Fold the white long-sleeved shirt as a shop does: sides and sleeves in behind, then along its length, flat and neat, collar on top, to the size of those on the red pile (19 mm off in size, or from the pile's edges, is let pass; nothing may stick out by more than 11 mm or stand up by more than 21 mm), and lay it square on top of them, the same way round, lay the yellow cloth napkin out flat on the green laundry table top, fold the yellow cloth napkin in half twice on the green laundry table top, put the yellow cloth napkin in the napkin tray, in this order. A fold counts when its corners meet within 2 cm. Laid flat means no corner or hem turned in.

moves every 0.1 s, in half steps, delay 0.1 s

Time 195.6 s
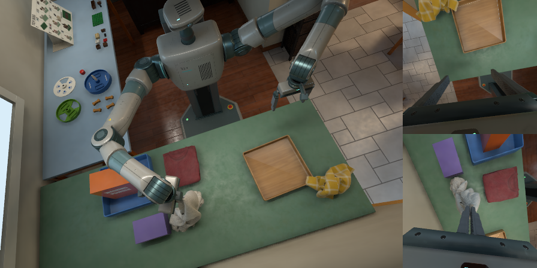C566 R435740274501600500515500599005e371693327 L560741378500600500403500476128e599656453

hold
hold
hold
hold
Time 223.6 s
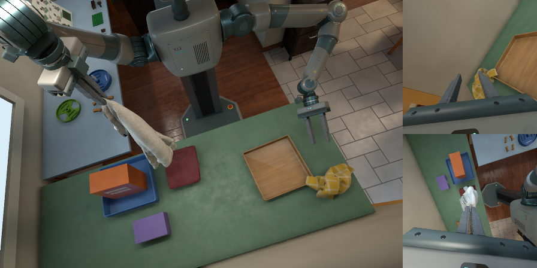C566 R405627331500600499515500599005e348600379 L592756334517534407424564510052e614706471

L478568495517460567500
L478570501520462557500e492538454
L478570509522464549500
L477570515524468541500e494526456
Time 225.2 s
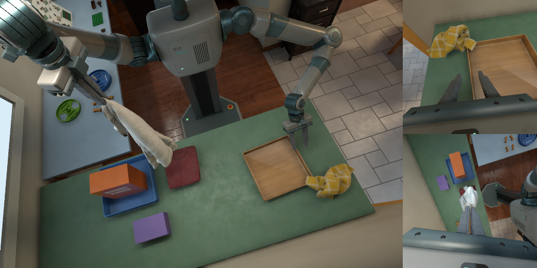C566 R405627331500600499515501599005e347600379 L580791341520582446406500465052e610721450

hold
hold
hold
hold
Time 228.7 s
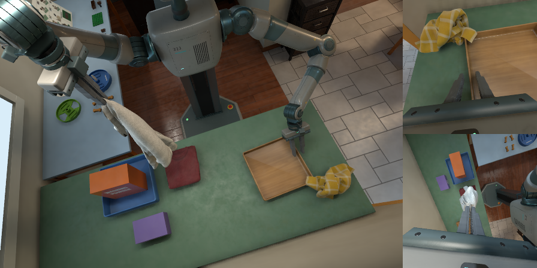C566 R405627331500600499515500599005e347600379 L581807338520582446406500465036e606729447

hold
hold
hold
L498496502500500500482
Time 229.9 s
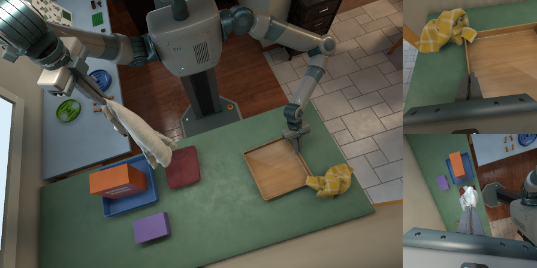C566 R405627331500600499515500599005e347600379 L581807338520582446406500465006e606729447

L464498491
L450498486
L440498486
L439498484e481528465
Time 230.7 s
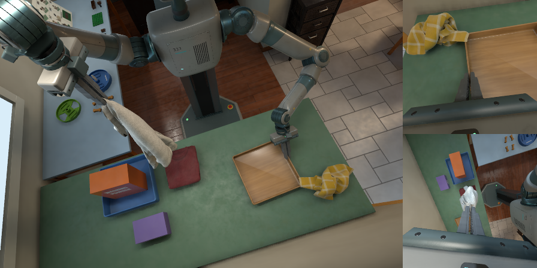C566 R405627331500600499515500599005e348600379 L565807333520582447406500465006e600737438

L447498470
L449496466498502500500
L453496460
L456494454e470516449
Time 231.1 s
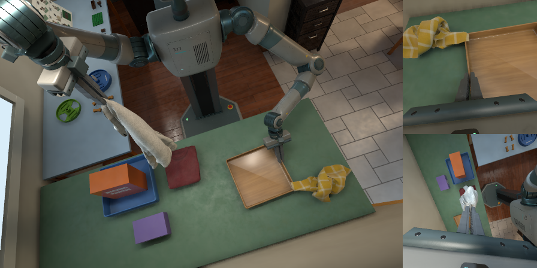C566 R405627331500600499515501599005e348600379 L556807327520582446406500466006e595743431

L462496449498502500500
L466496447
L468496447498502500500
L468494447
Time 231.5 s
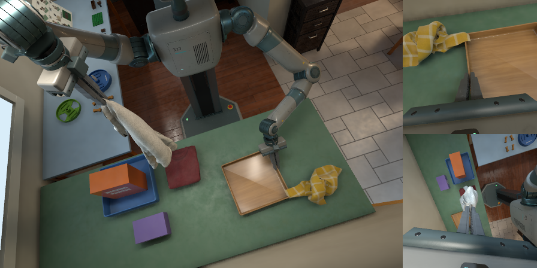C566 R405627331500600499515500599005e347600379 L550807318519582446406500467006e590745423

L474494457
L481494469
L491496486
L496496494
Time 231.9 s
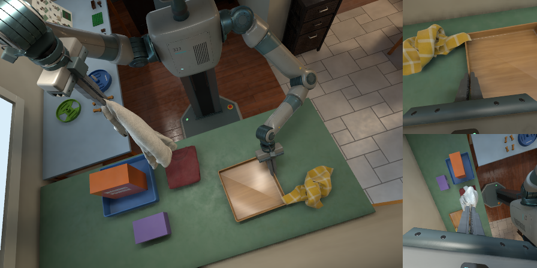C566 R405627331500600500515500599005e347600379 L545807311519582446406500467006e585747415

hold
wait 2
L500496502500500500500
hold
L500496502
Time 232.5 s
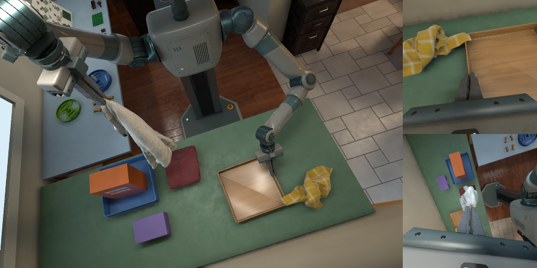C566 R405627331500600499515500599005e347600379 L545807310519582446405500467006e584747415

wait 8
L496496496
L493496486
L483496467
L478496451500502500500
L472496441
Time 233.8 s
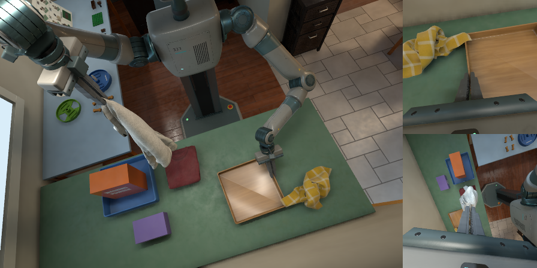C566 R405627331500600499515501599005e347600379 L544807308519582446405501467006e583748412

L470498439e462498447
L468498441
L468498443498502500500
L468498445
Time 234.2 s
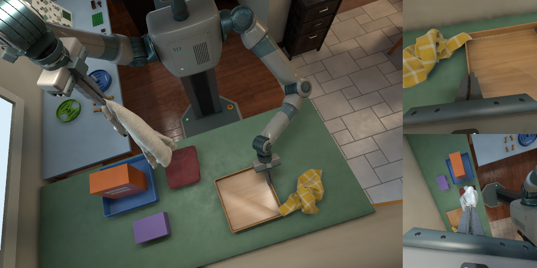C566 R405627331500600499515500599005e347600379 L539807297518582446405500468006e576748403

L468498447498502500500
L464498449
L460496452498502500500
L458494458
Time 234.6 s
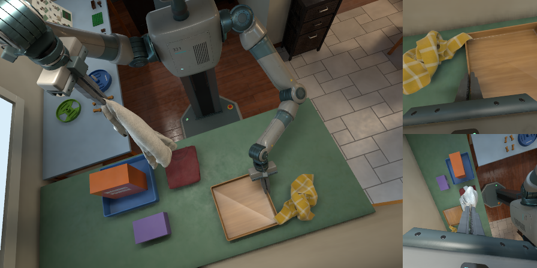C566 R405627331500600499515501599005e347600379 L534807287518582446405500469006e569748395

L455494462
L455494466498502500500e457492460
L453494468
L453494472
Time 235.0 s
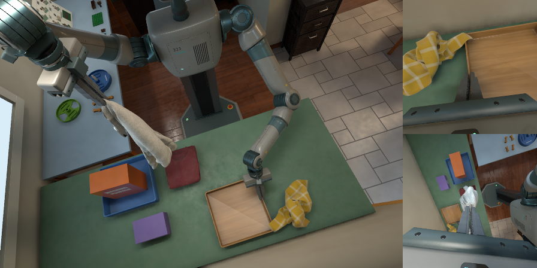C566 R405627331500600500515500599005e347600379 L526807280517582445405500470006e561747388

L451494472
L449494476
L449496478498502500500
L445496478
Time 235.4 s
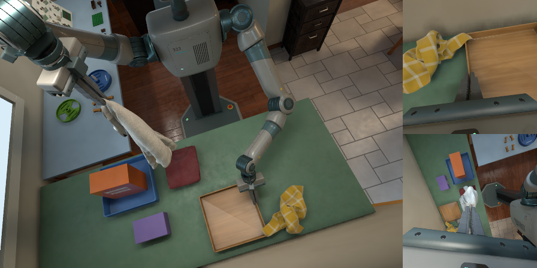C566 R405627331500600499515500599005e347600379 L518807274517582445404501471006e553747383

L443496476
L441496476
L439496476
L439496476e443488468
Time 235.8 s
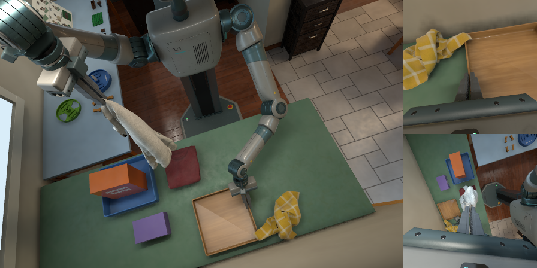C566 R405627331500600499515500599005e347600379 L508807270517582445404500471006e544746378

L437494476
L437494476500502500500
L435494478
L435494482
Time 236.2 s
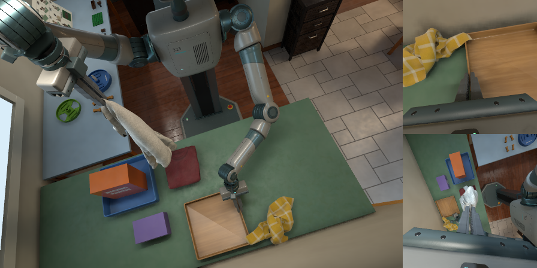C566 R405627331501600499515500599005e347600379 L497807265517582445404501471006e534745373

L437496484
L439498484
L443498484
L452498488
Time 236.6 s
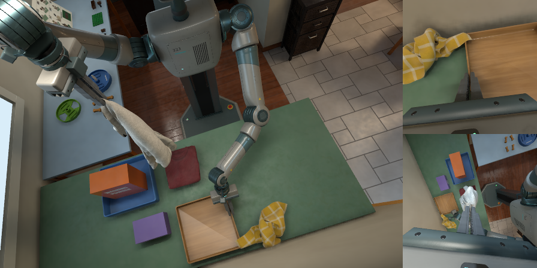C566 R405627331501600499515500599005e347600380 L486807261517582445404501471006e522743369

L464496495
L480496499
L492496502500502500500
hold
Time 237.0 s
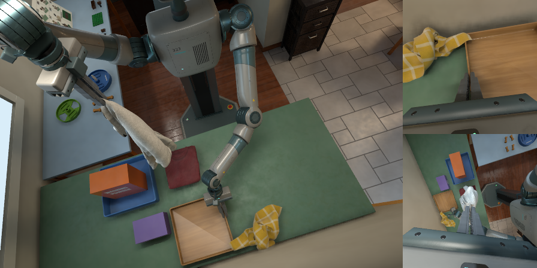C566 R405627331501600499515500599005e347600380 L479807259517582445404500471006e515741367

hold
hold
hold
hold
L502496504
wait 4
L504496504500502500530
hold
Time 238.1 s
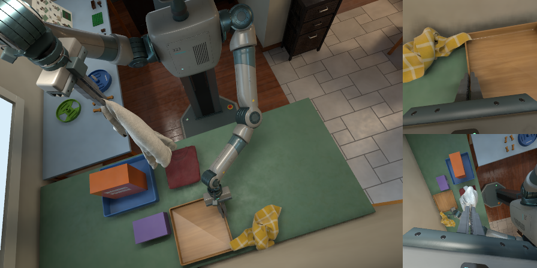C566 R405627331501600500515500599005e347600380 L479807259516582445404500472006e515741367

hold
L502498504
hold
hold
hold
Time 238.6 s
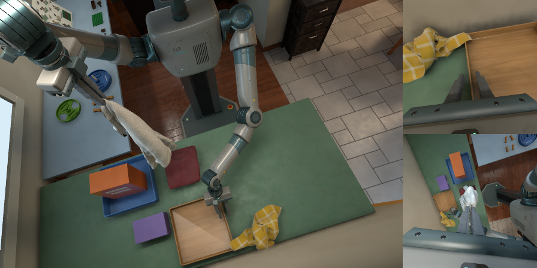C566 R405627331501600500515500599005e347600379 L479807259516582445404500473036e515741367

hold
L502484504
L502468506
L501440514e526484493
L499420524
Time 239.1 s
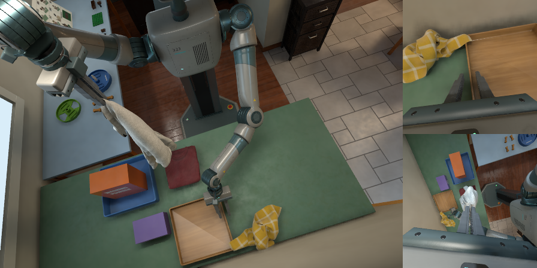C566 R405627331501600500515500599005e347600379 L479804260516582445404500473036e516741367

L501414530
L503422532500502502505
L503436534500512504500
L503448536502522506500
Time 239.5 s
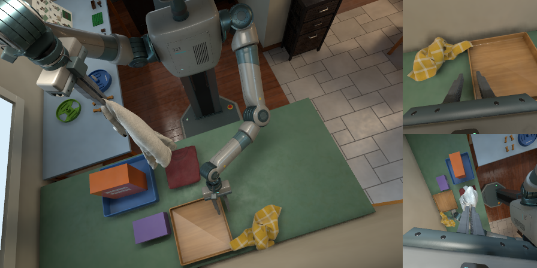C566 R405627331501600500515500599005e347600379 L479790264515582444404500473041e524739367

L506456540504528508500
L512460544504530510500e577494519
L518462549504530512500
L524464553504532512500
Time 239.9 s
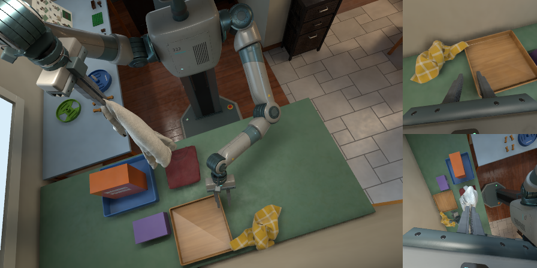C566 R405627331501600500515500599005e347600379 L480783271502583444401495489041e535739369

L530466557504532512500
L536468561504532510505
L539470568504532510500
L541472574504532510500
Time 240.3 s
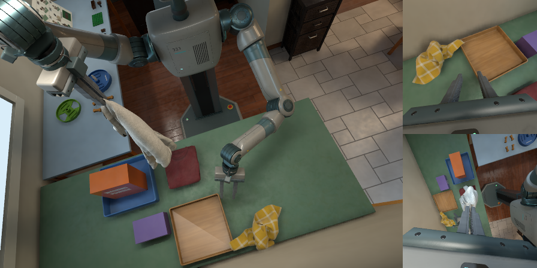C566 R405627331501600500515500599005e347600379 L485777281487584447401489508046e551738375

L547472578504532512500
L551474582504532512500
L557476584504532512500
L561480586506532512504
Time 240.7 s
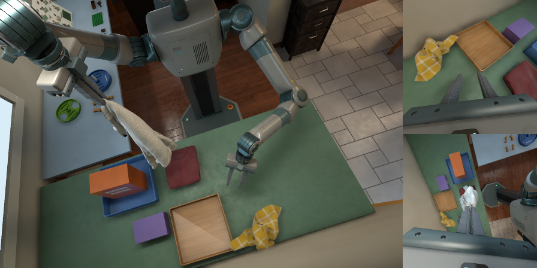C566 R405627331501600500515500599005e347600379 L493773294472583452405483526046e567738385

L566482595506532510500
L570484601504532510500
L578488607504532512500
L582492607504532512500
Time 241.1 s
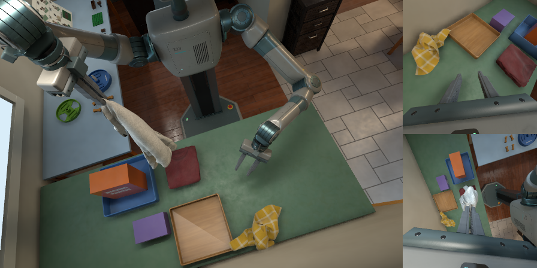C566 R405627331501600500515500599005e347600379 L505770310458582461413476543050e583735399

L586494607504530512500
L584496603504528510500
L569498585504522508500
L546496562504518506500
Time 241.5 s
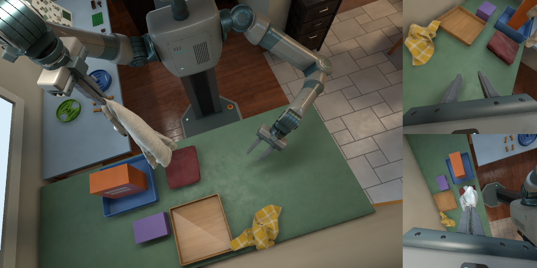C566 R405627331501600499515500599005e347600379 L519769328447580470423470557050e597731418

L523498535
hold
hold
L500498502500500500500
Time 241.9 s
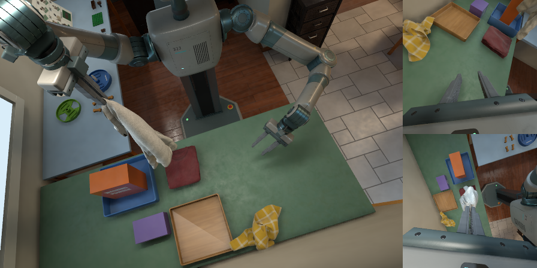C566 R405627331500600499515500599005e347600379 L524769334444579475427468561050e601728425

hold
hold
hold
L498500502
hold
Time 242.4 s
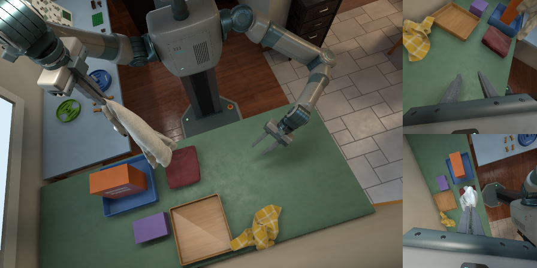C566 R405627331500600499515500599005e347600379 L524769334444579475427468561050e601728425

L496500502
hold
hold
hold
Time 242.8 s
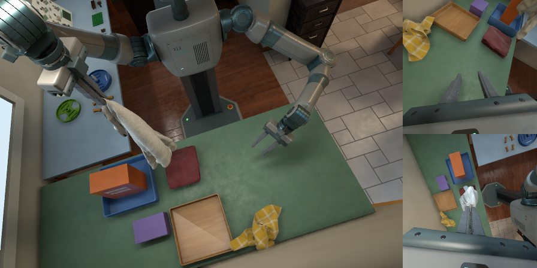C566 R405627331500600499515500599005e347600379 L524769334444579475427468561050e601728425

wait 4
R498490504 L500490502e502488496
R498476504e506480496 L500476502e502474496
R498458504e508464496 L500458502e500460496
R498444504e510452494 L498444502e500452494
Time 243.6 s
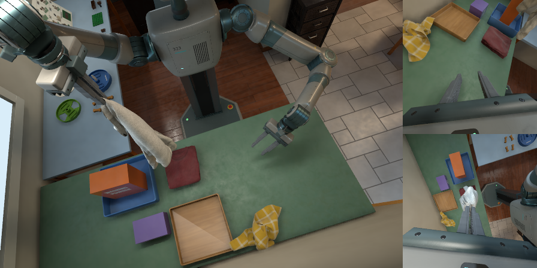C566 R405626331500600500515500599005e347599379 L524768334444579475427468561050e602726425

R498440504e510448494 L498440502e498448494
R498442502e508448494 L498442502e498448496
R498446502e506448494 L500446502e498450498
R498446502e506448494 L500446502e498450498
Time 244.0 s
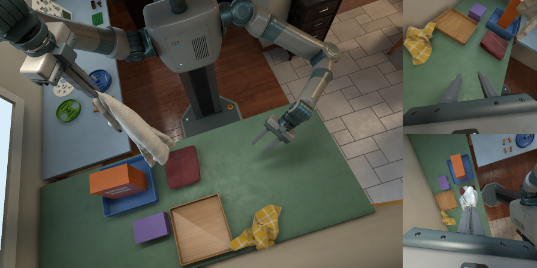C566 R405616331500600499515500599005e348590379 L523758334444579474427468561050e602718425

R500448504e504450494 L500450502e498452498
R500448504e504450494 L498448502e498450496
R498448504e504450494 L498448502e498452498
R498450502e502450496 L498450502e498452498
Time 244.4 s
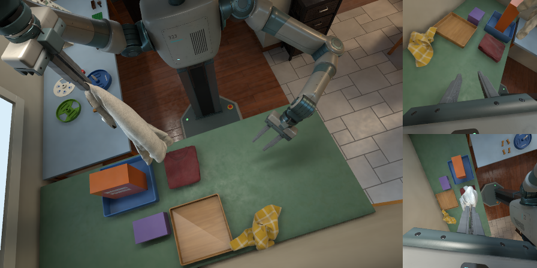C566 R405607331500600500515500599005e348581379 L524749334444579475427468561050e602709425

R498458502e498452496 L498458502e496456500
R498474504 L498474502
hold
hold
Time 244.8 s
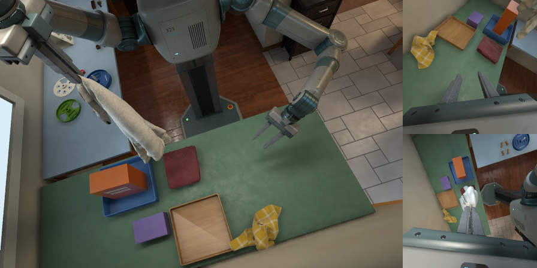C566 R405600331500600499515500599005e348573379 L523742334444579474427468561050e602701425

L500496502
hold
hold
hold
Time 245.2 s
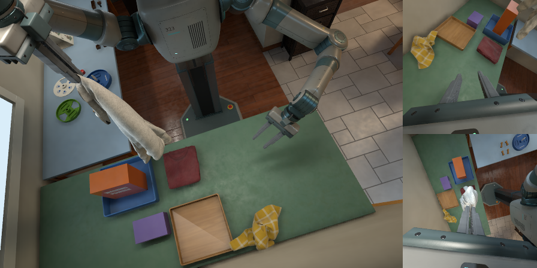C566 R405600331500600500515500599005e347573379 L523742334444579475427468561050e602701425

hold
hold
hold
B499504500
